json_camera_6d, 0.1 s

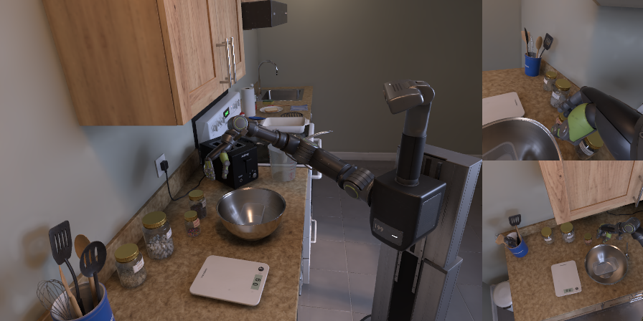R -85 57 1154, 16 99 -2, -97 15 -21, 27, tips 16 28 114, 24 70 114, 6 72 114, -11 73 111, -27 72 99. Camera 756, -7 -91 -41
{"arm": {"position": [-0.085, 0.057, 1.154], "rotation": [0.205, -0.055, -0.977, -0.965, 0.153, -0.211], "gripper": 0.027, "thumb": [0.016, 0.028, 0.114], "index": [0.024, 0.070, 0.114], "middle": [0.006, 0.072, 0.114], "ring": [-0.011, 0.073, 0.111], "little": [-0.027, 0.072, 0.099]}}

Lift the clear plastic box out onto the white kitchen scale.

{"arm": {"position": [-0.079, 0.064, 1.154], "rotation": [0.176, -0.054, -0.983, -0.971, 0.155, -0.182], "gripper": 0.027, "thumb": [0.016, 0.028, 0.113], "index": [0.025, 0.071, 0.114], "middle": [0.006, 0.072, 0.114], "ring": [-0.011, 0.072, 0.111], "little": [-0.027, 0.073, 0.099]}}
